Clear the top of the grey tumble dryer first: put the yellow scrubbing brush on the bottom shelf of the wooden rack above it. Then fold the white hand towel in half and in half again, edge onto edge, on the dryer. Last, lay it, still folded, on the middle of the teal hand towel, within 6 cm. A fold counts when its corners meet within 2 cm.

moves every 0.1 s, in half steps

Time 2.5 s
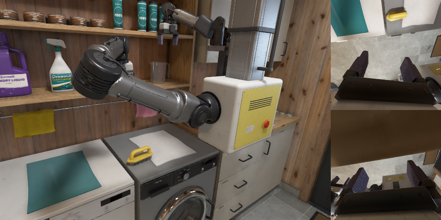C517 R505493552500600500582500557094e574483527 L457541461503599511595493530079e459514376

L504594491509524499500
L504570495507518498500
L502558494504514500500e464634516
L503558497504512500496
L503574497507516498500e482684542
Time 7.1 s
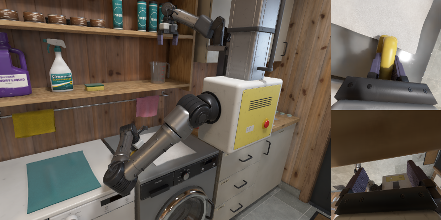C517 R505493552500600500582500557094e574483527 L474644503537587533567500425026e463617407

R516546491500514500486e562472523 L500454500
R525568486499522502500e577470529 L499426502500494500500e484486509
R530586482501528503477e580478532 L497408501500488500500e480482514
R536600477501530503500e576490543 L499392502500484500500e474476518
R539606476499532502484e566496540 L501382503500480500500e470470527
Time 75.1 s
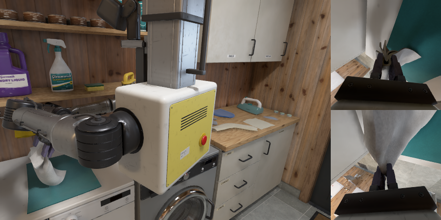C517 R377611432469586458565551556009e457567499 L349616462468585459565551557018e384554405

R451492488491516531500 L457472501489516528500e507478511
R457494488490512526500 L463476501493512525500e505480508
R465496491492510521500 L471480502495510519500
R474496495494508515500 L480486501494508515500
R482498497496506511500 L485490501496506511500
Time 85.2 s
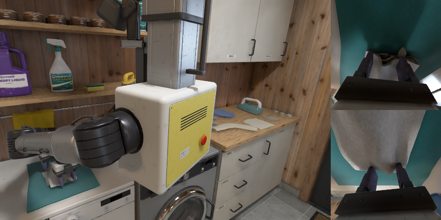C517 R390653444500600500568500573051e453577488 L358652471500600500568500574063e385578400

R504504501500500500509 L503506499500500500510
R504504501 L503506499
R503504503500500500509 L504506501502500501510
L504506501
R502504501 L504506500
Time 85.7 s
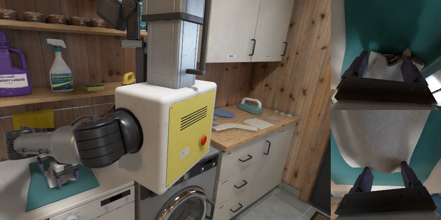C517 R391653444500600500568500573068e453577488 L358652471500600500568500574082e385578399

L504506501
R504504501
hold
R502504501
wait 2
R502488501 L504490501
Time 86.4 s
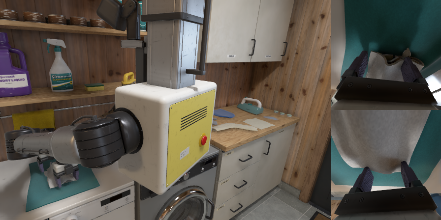C517 R391653444500600500568500573068e453577488 L358652471500600501568499573082e385578399

R504472501500500500504 L504472500500502500504
R506456502 L499458497500504500500
R508448501 L493452495502510501505
R508460501 L489464494508526501500
R508480501 L488484493515542501500
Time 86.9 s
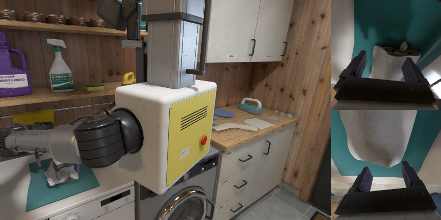C517 R392643445499600500568501573072e454571492 L357642470500600503575498566087e381573394

R513494500 L489498489515548499500
R513494500 L487504489515550499500e489502468
R512494502 L485504490517550500500e489500468
R513494500 L483504487516550502500
R515496501 L486504486516548502500
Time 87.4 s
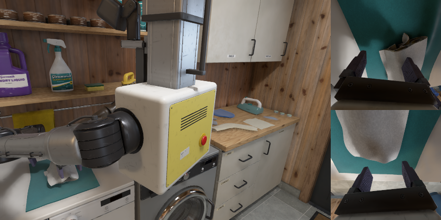C517 R396641445499600500568500573072e455569495 L353643467504598518597492523087e378574385

R516496502 L486504486517548500500
R515496501 L485504488515550499500
R515494501 L485504488515550499503
R515494501 L486504486517548500500
R515496501 L487504484516548502500
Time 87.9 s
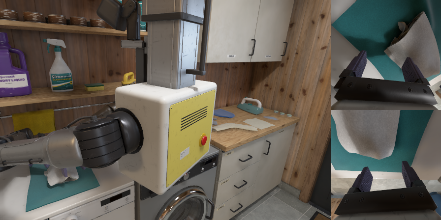C517 R400640445499600500568500573072e457568499 L349644463515595529597492476087e377578379

R513496500 L487504484515548501500
R513496500 L487502489515544501500
R510496502 L489504489513538500500
R510498502 L493504491511532500500
R508498501 L494502493508524501500
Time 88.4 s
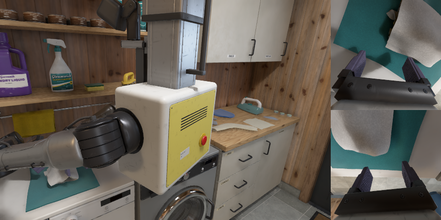C517 R403639446499600500568500573072e458567501 L346644459526591533580498440090e378582379

R504498500 L495500496504518500500
L497500497
L500500500502502501500e497494501
hold
hold
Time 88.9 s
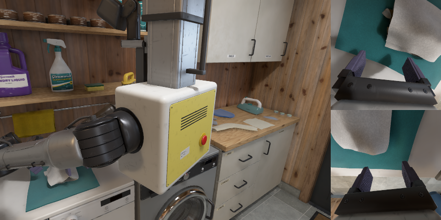C517 R404638446500600500568500573072e458566501 L345645459529590533575500434090e379581380

hold
L506500507498502499500 B501501502
L514500518 B501504505
L520500531500504500500 B502507509
L527500536500506500500 B504509512
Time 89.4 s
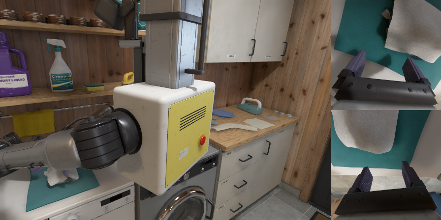C517 R401638442500600500567500575072e455567500 L346645459530590532574499433090e379582381

L532498546500506500500 B504511515
L538498553500506500500 B504513517
L541502550500506500500 B505513517
L541500550500506500500 B505513517
L537498550502506501500 B504512516
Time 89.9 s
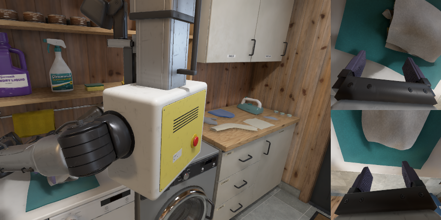C517 R392638431500600500562500579072e443567492 L346644460529590532575499434090e378583380

R502500501 L535500543500506500500e514494535 B504511515
L530502535500506500500 B504509513
L521500529 B504507509
L513500518500502500500 B502504505
L508500507
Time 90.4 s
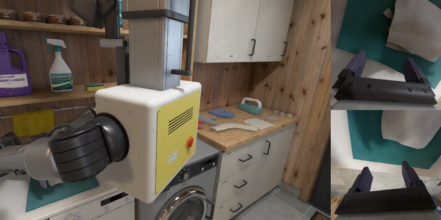C517 R387638425499600500559500581072e435567487 L345644459529590532575500433090e377582379

hold
hold
hold
hold
hold
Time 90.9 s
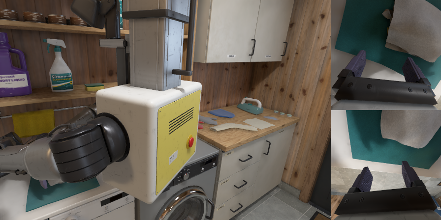C517 R387638425500600500559500581072e435567487 L346645459529590532575500433090e377582379

hold
R499500502500500500496
R492504510503506497500
R484508520507512494490
R476512529508516490500
R471516536511520489494
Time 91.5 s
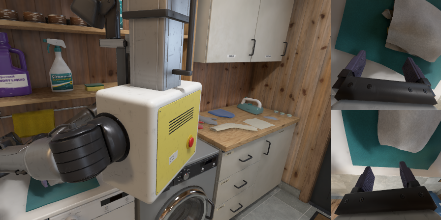C517 R384640429504600504565494576062e434567485 L346645459529590532575500433090e377582379

R468518539513522488500
R471522536513522488500
R479532526510516491500
R489540517506510496500
R495542507
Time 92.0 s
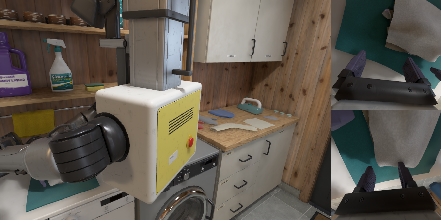C517 R377648437515598512576481563056e432572477 L346644459529590532575500433090e377582379

R499538502500500500497
R500528500
R500516500
R500508500500500500488
R502504501500500500479
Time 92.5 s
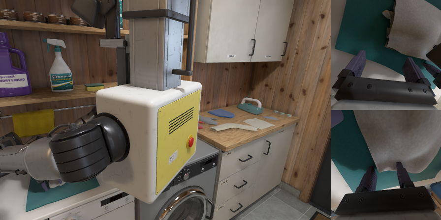C517 R377654438515598512576481563045e432576475 L346644459529590532575500433090e377582379

R506502502503500497500
R507502503505500493490
R509502505505500491490
R512502507508500490490
R512502509509500486490
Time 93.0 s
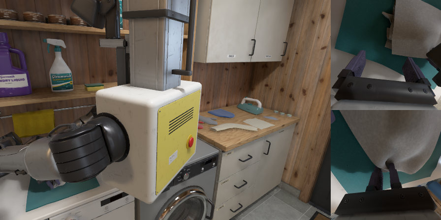C517 R379654439521596517574473561017e431576473 L345644459529590532575500433090e377582379

R512500509509500488492
R512498507505500493493
R510496508
R506498507
hold
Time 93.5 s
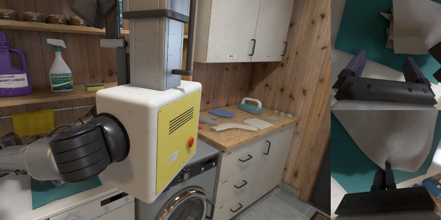C517 R381653441526594521573466560005e431576473 L346644459529590532575500433090e377582379

hold
hold
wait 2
L501500498505506504497
L500498496512514509500
L499496491517524513500
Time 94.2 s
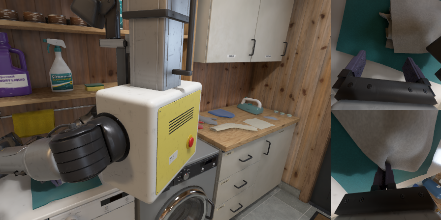C517 R381653441526594521573466560005e431576473 L346644459528590534571505430090e376582377

L500494489522530515500
L500494489527534519500
L500494487529538519500
L501496485531540520500
L500496487530540522470
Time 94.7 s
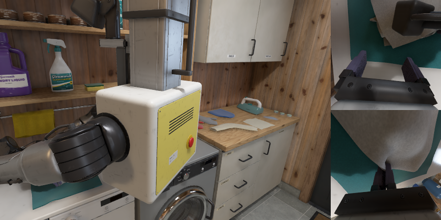C517 R381653441526594521573466560005e431576473 L346643456526584547540535416087e373586364

L502498488530540522500
L504500491530542522475e500516472
L503506493531540520500e504518478
L503510493531540520489
L505516493529538519500
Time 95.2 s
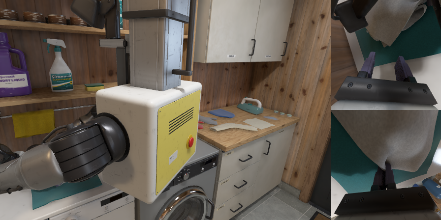C517 R381653441526594521573466560005e431576473 L346644453530575560497563422049e374592357

L505516498525534518496
L504514500521528517500
L504510500517522513500
L503508499512516509500
L501506498509512505500
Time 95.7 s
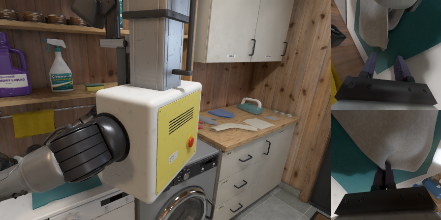C517 R381653441526594521573466560005e431576473 L347647452535568565470573439045e377597357

hold
L502502501502502501500
hold
hold
L507500505
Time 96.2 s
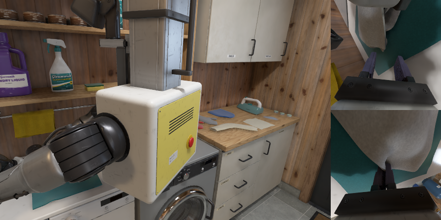C517 R381653441526594521572466560005e431576473 L348648452536567565468575442045e377597358

L515502512500498500500
L520506514
L522506515
L520506514503498499500
L520506516
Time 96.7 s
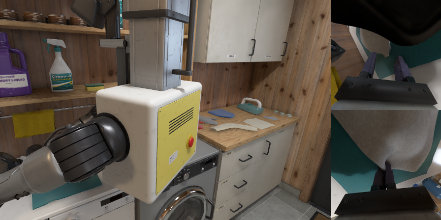C517 R381653441526594521573466560005e431576473 L352649456535566566469575442045e379599358

L520506516
L518504520e500498511
L516502521
L511496521
L510488514
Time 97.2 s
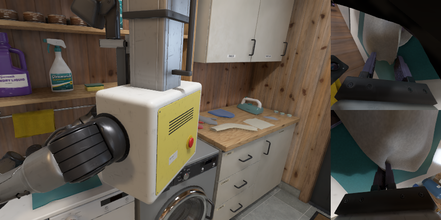C517 R381653441526594521573466560005e431576473 L357649461535566567469575442045e379600361

L505480508
L502476505
L503476508
L507488511
L509502516
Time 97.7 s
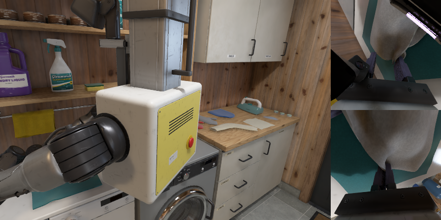C517 R381653441526594521573466560005e431576473 L358644463535566567469575442045e378598361

L509510516
L507510511
L502506505
hold
hold
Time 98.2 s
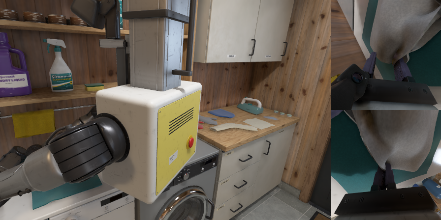C517 R381653441526594521573466560005e431576473 L360646466535566567469575442045e379599364

L499488497510494495500
L499476497519490490500
L500474496521488489500
L500476500521488489500
L505484504518492492500
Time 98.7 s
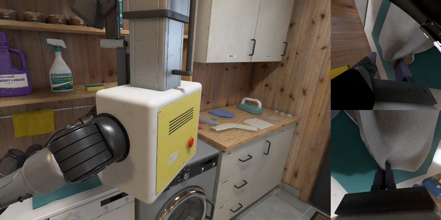C517 R381653441526594521573466560005e431576473 L359641466533552579480585452045e381603358

L508492507512496496500e505508493
L506496507505498498500
hold
hold
hold
L500502500500500500488
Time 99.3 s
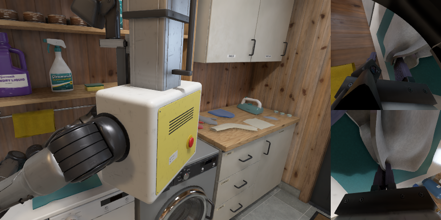C517 R381653441526594521573466560005e431576473 L361639467533547582482588456045e381604357

L501504503500500500476
L502508501
L500512500500500500464
L499512497
L498510495500500500472
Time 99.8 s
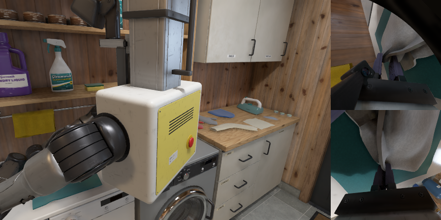C517 R381653441526594521573466560005e431576473 L361642467533547582482588456019e382605358

L498512495
L498512495
L500508496
hold
L500502500500500500500
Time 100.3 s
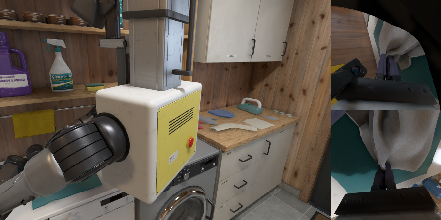C517 R381653441526594521573466560005e431576473 L360644466533547582482588456005e383606357

hold
hold
hold
R500484500500500500509
R501464503500500500529
R515446510497506501500
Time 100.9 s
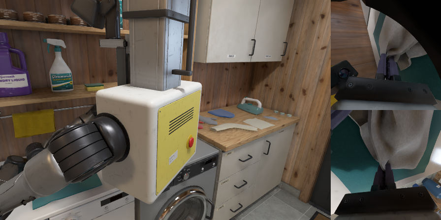C517 R382649441526594521573467560004e431573474 L360644466533547582483588457005e383606358

R537436520491514501540
R569436539481522504533
R595442555474532507535
R608444564469536508500
R608446564467538507522 L502498501
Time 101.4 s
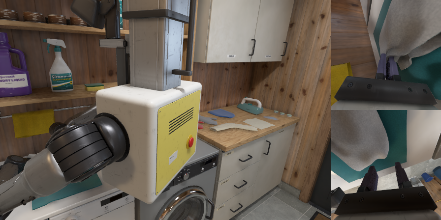C517 R401633453523597498586481547048e448564506 L360644466533547582483588457005e383606358

R602450564467540507500 L504490500492498503500
R594456568466540506506e650488601 L511480500483496506500
R587462569463542507500 L516464502470494510500
R580464571463544507500 L520452503461494513500
R579466575465544508500 L525442503453492517500
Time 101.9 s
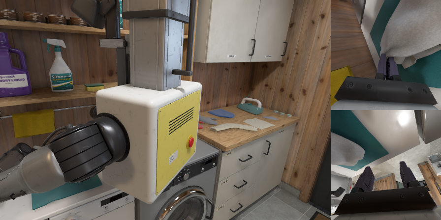C517 R425621472508591460599498514063e489562533 L364636466526565572479576439005e376595356

R578468576465544508504 L530438501451488518500e461396530
R577468578462544509500 L536432496454480515500e470400534
R574468577464542510500 L543430493459472508500
R569468571467540509500 L551430489464462504500
R564470567469538508500 L556428487471454502500
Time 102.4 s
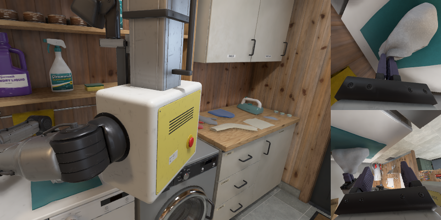C517 R445612493478573435596504473067e534560536 L374618465505590544491544411005e368571363

R555476559474532505500 L559426486474450501500
R546480549479526505503 L561426487475448499500
R533484538483520504500 L558424488475448499500
R524488528486514503500 L556420489477448498500e512434547
R513494516493508502500 L552412494491450496500
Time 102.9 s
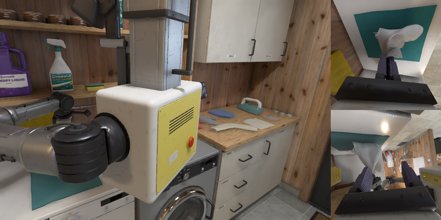C517 R457606506460558429587500451070e553556531 L390598462489597522535524410005e369554374

L548404499504452495500
L542400503511454493500
L538396506513454494500
L535394509515454495500
L535394509515456495500e517438517
